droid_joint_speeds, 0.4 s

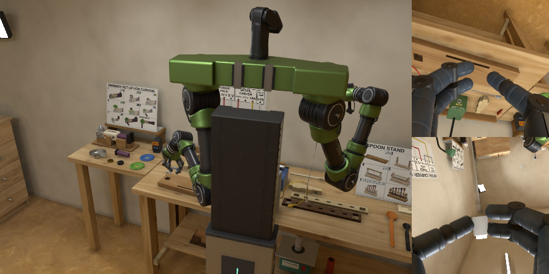R joints 38 23 140 72 -96 -113, 450 -219 1506, 21 95 -22, -97 22 4, 12, tips 0 -15 127, 12 14 130, -12 14 130. L joints 40 -20 132 -24 -76 -120, 326 449 1088, 31 3 -95, -9 100 0, 15, tips 0 17 145, 12 -16 146, -12 -16 146. Torso joints 829. Base. Camera -1201 -209 2030, 87 28 -42, 30 -95 0

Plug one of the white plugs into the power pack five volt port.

[0.00, 0.00, 0.00, 0.00, 0.00, 0.00, 1.00, 0.000, 0.000, 0.000, 0.000, 0.000, 0.000, 0.000, 0.000, 0.000, 0.00, 0.00, 0.00, 0.00, 0.00, 0.00, 0.87, 0.000, 0.000, 0.000, 0.000, 0.000, 0.000, 0.000, 0.000, 0.000, 0.000, 0.000, 0.000, 0.000]
